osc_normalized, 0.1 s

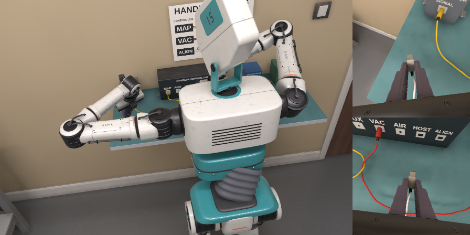R 405 -25 929, 47 -2 -88, -5 -100 0, 15. L 383 399 933, 41 23 -88, 50 -87 0, 15. Base. Camera -749 239 1823, 76 -5 -65, -14 -99 -9

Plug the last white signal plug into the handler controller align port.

[0.004, -0.099, 0.069, 0.000, 0.000, 0.000, 0.99, 0.015, -0.118, 0.060, 0.005, 0.000, -0.037, 1.00, 0.000, 0.000, 0.000]
